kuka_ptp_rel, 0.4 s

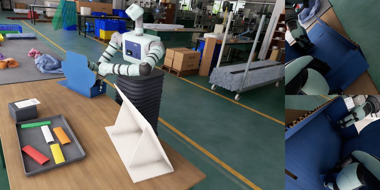R joints 33 15 1 94 83 -110 -36, 534 -165 826, 28 -3 -96, 11 99 1, 0, tips 13 32 104, 18 42 105, 3 42 105. L joints 72 43 -72 98 -119 66 151, 467 43 839, -3 17 -98, -20 96 18, 19, tips 12 -24 103, 18 -54 104, 3 -55 104. Torso joints 230. Base. Camera 1300 1231 1462, -68 -61 -40, -70 71 10

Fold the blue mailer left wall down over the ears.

L: PTP_REL {A1 -0.03, A2 0.06, A3 0.03, A4 0.02, A5 0.03, A6 0.01, A7 -0.05}
L: GRIP(28.3)
L: SET_thumb({thumb_x 0.1, thumb_y -0.1, thumb_z 0.3})
L: SET_index({index_x 0.0, index_y 0.2, index_z -0.5})
